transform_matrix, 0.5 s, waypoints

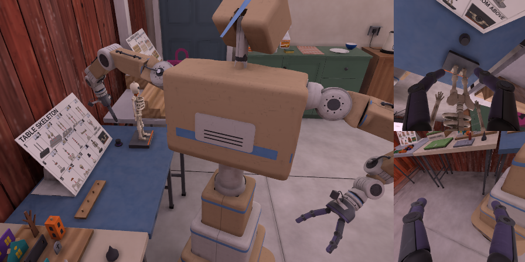R -113 -323 152, -65 56 -51, 74 62 -26, 126, tips 0 -74 146, 0 74 147. L 190 737 198, 19 -17 -97, 61 79 -2, 57, tips 0 37 146, 0 -37 147. Base. Camera -763 -207 881, 77 36 -53, 42 -91 -1
right matrix: -0.170 0.741 -0.650 -0.113 0.547 0.620 0.563 -0.323 0.820 -0.260 -0.511 0.152; gripper: 0.126; thumb: 0.000 -0.074 0.146; index: 0.000 0.074 0.147
left matrix: -0.765 0.614 0.195 0.190 0.589 0.789 -0.174 0.737 -0.261 -0.019 -0.965 0.198; gripper: 0.057; thumb: 0.000 0.037 0.146; index: 0.000 -0.037 0.147
base: 0.000 0.000 0.000

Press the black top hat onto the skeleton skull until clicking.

right matrix: -0.171 0.741 -0.650 -0.113 0.547 0.620 0.563 -0.323 0.820 -0.259 -0.511 0.152
left matrix: -0.908 -0.099 0.408 0.196 -0.093 0.995 0.034 0.748 -0.409 -0.007 -0.912 0.110; gripper: 0.058
